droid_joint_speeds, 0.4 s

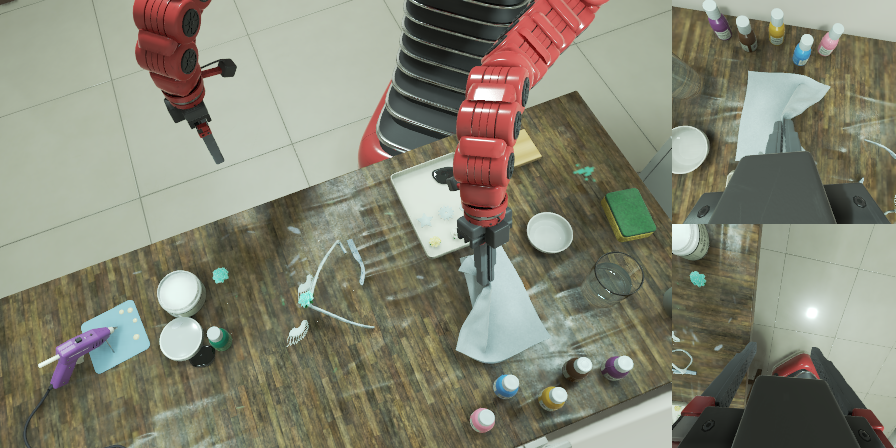R joints 42 33 -21 2 7 -36 41, 692 -276 146, 0 0 -100, -64 -77 0, 80. L joints 53 21 -36 10 -47 -32 55, 733 289 99, 35 28 -90, 81 -57 13, 4. Torso joints 578. Camera 1110 254 1021, -36 -24 -90, -42 91 -7

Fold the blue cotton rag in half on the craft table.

[0.01, 0.00, 0.00, 0.00, 0.00, 0.00, 0.00, 0.00, -0.42, -0.33, 0.06, 0.40, -0.59, -0.01, -0.72, 1.00, -0.002]
